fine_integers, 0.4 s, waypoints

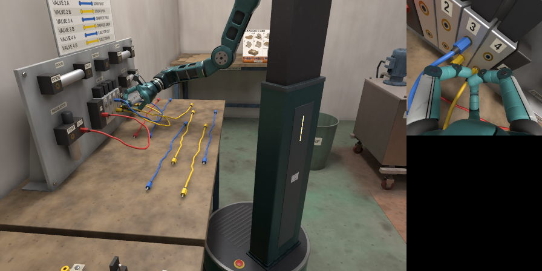R 413 425 913, 41 78 -47, 86 -50 -8, 6, tips 0 -14 138, -3 -2 126, -14 8 139. Base. Camera -689 864 1290, 71 -56 -42, -62 -78 -2
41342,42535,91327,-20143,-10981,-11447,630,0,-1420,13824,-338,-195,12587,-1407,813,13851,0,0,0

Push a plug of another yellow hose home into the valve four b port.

41701,42645,91429,-20190,-10845,-11622,0,0,47,12777,-392,-224,12679,499,-291,12299,22,1,-2
